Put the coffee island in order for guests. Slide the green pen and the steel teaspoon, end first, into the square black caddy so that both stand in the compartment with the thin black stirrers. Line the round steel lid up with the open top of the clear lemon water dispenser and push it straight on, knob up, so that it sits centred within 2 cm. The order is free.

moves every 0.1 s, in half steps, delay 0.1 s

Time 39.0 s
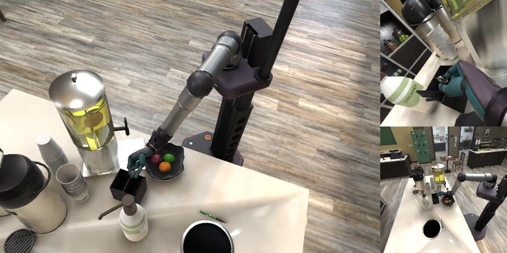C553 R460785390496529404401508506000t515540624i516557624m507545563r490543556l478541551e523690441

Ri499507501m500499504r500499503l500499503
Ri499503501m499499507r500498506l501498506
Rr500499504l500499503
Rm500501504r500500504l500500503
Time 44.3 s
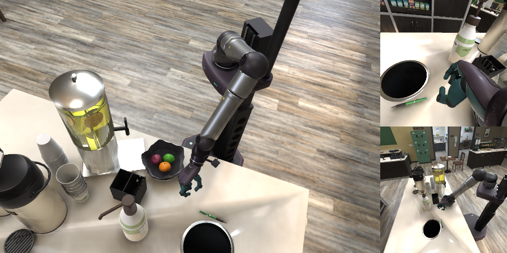C553 R525783370523591466418499443011t517528606i518564607m506544573r490540565l479539559e568664441

R590534470530468529500
R586534471531468531500
R581534467529468531500
R581534465529470533500
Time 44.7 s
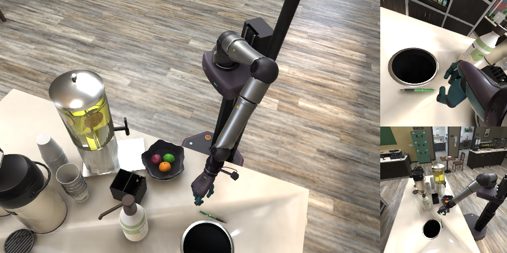C553 R538789365512598485429498429012t517528606i517566607m506544574r490540566l479539560e578669441

R578534464527470533500l500500499
R578532462527470533500
R576532462526470536500e531560494
R574530461524472536500
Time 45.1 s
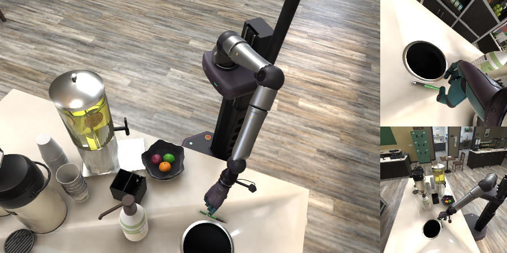C553 R548794360498600500441499420012t517528606i517566607m506544574r490540566l479539559e586677440

R568532462522474536500
R562532465519474535500
R550536474516478531500
R533538481513484524500
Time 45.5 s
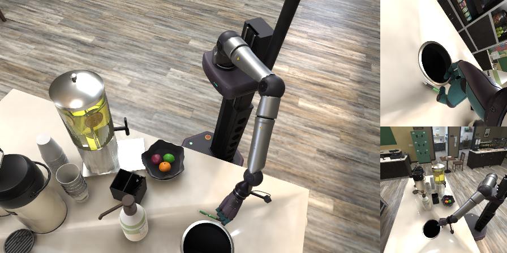C553 R560800354475596512455499411012t517528606i517566607m506544574r490540566l479539559e590688439

R518538490507490515500
R505532497504494507500
R500520502
R499510504500498502500
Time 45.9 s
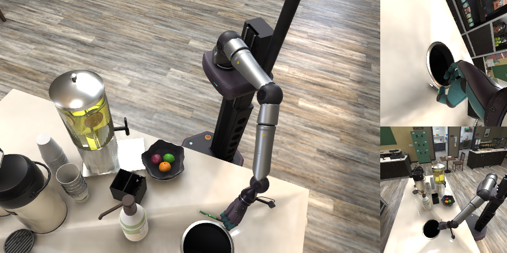C553 R563806352466593515461500408012t517528606i517566607m506544574r490540566l479539559e592698439

hold
hold
hold
R496506503
R493514505
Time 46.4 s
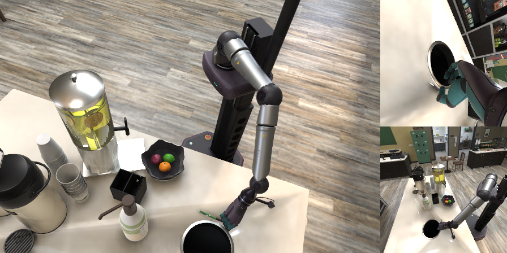C553 R562806352465593515461500408012t517528606i517566607m506544574r490540566l479539559e592699439

R487532507
R482544510
R478552513
R480550510
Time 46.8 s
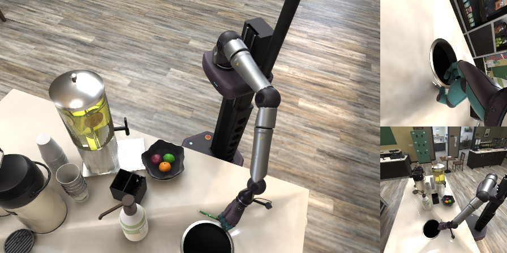C553 R561812352465593515461500408012t517528606i517566607m506544574r490540566l479539559e591703438

R484542509
R489532508
R493520505
R497512505
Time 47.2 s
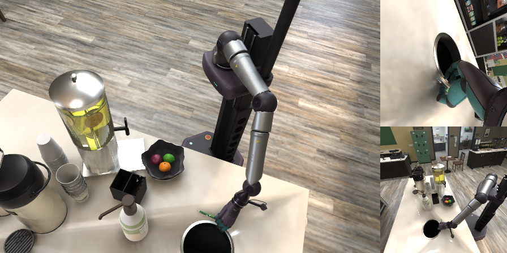C553 R558818353465593515461500408012t517528606i517566607m506544574r490540566l479539559e589708438

R499506504
hold
hold
hold
R500500502
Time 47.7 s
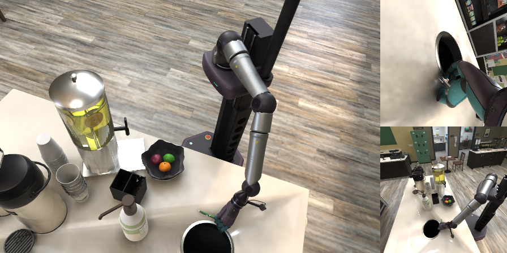C553 R558820354465593514461500408012t517528606i517566607m506544574r490540566l479539559e589710438

R500502502i500500501
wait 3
Rt501504500i501495500
R499500504
Rt500504500
